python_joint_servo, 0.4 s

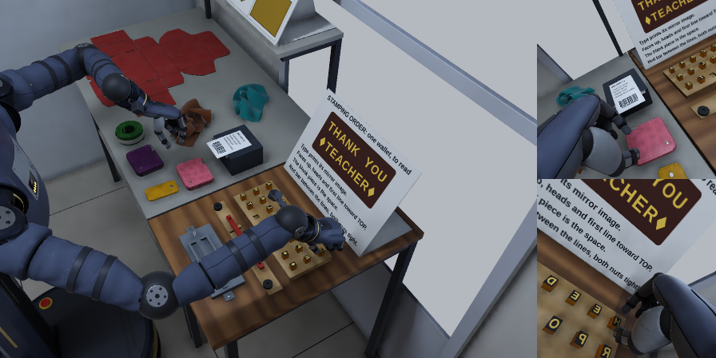R joints 65 35 -48 56 56 -60 3, 742 -331 51, 3 1 -100, 99 13 4, 10, tips 15 29 124, 15 65 126, 7 44 75, -10 40 66, -22 39 59. L joints 74 42 -68 129 50 -92 90, 483 91 143, 3 -24 -97, -99 -13 0, 11, tips 15 -28 124, 15 -65 125, 6 -44 74, -10 -40 66, -22 -39 59. Torso joints 630. Camera 346 -934 1061, 26 63 -73, 92 -38 0
right.servo_j([1.130, 0.610, -0.833, 0.977, 0.974, -1.049, 0.060])
right.gripper.move(0.010)
right.move_thumb(0.015, 0.029, 0.124)
right.move_index(0.015, 0.065, 0.126)
right.move_middle(0.007, 0.044, 0.075)
right.move_ring(-0.010, 0.040, 0.066)
right.move_little(-0.022, 0.039, 0.059)
left.servo_j([1.287, 0.738, -1.193, 2.245, 0.867, -1.607, 1.567])
left.gripper.move(0.011)
left.move_thumb(0.015, -0.028, 0.124)
left.move_index(0.015, -0.065, 0.125)
left.move_middle(0.006, -0.044, 0.074)
left.move_ring(-0.010, -0.040, 0.066)
left.move_little(-0.022, -0.039, 0.059)
torso.move(0.630)

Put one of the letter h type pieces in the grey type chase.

right.servo_j([1.113, 0.606, -0.834, 0.971, 0.965, -1.027, 0.062])
right.move_thumb(0.015, 0.030, 0.124)
right.move_index(0.015, 0.064, 0.125)
right.move_ring(-0.010, 0.040, 0.065)
right.move_little(-0.021, 0.040, 0.059)
left.move_little(-0.021, -0.039, 0.060)
